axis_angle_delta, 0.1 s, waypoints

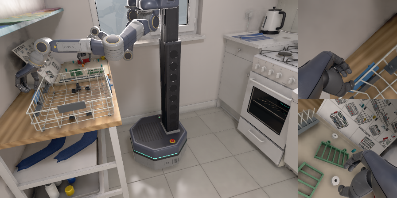R 499 -237 902, 0 0 -100, 100 0 0, 43, tips 15 18 124, 23 75 126, 6 76 125, -10 40 66, -21 39 59. L 720 330 959, 8 4 -100, -99 11 -7, 16, tips 15 -31 124, 21 -63 125, 4 -62 125, -13 -63 121, -27 -65 110. Base. Camera 340 1257 1328, -19 -85 -50, -97 25 -6

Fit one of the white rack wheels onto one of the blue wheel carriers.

right position: 0.0 0.1 0.1; rotation: -0.56 -0.08 0.83 0.2; gripper: 4.2; thumb: 0.1 -0.1 0.0; index: 0.0 0.0 0.0; middle: 0.0 0.1 0.0; ring: 0.0 0.0 -0.1; little: 0.0 0.0 0.0
left position: -0.2 -0.3 0.9; gripper: 1.6; thumb: 0.0 0.0 0.0; index: 0.0 0.0 0.0; middle: 0.0 0.0 0.0; ring: 0.0 0.0 0.0; little: -0.1 0.0 0.0
base: 0.0 0.0 0.0
